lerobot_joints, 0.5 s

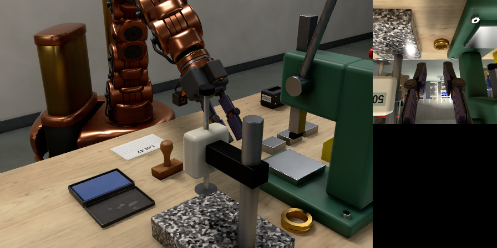R joints 64 10 2 18 19 14 -35, 409 -616 132, 50 -46 -74, 66 75 -1, 27. Torso joints 466. Camera 410 -1259 431, -12 91 -40, 99 12 -1
{"j1.pos": 63.8, "j2.pos": 9.9, "j3.pos": 1.9, "j4.pos": 17.6, "j5.pos": 19.2, "j6.pos": 14.0, "j7.pos": -35.5, "grip.pos": 28, "t1.pos": 466.4}

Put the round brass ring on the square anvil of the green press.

{"j1.pos": 61.7, "j2.pos": 15.1, "j3.pos": 0.1, "j4.pos": 14.0, "j5.pos": 21.2, "j6.pos": 12.0, "j7.pos": -29.6, "grip.pos": 28, "t1.pos": 466.0}
